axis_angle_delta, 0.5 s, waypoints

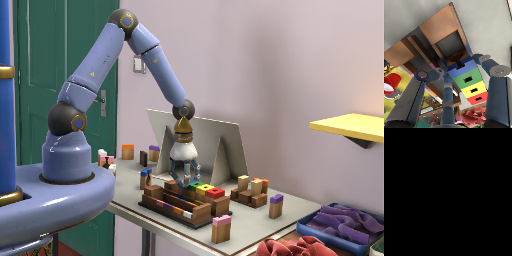R 408 -150 88, 3 -4 -100, 51 -86 5, 35, tips 0 -8 146, 52 30 148, -7 4 148. Base. Camera -635 -1109 574, 73 65 -20, 68 -74 6

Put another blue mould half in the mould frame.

position: 0.0 0.0 0.0; rotation: -0.32 -0.93 -0.19 0.1; gripper: 4.8; thumb: 0.0 -0.5 -0.1; index: 0.9 0.5 -0.1; middle: -0.4 0.2 0.0
base: 0.0 0.0 0.0
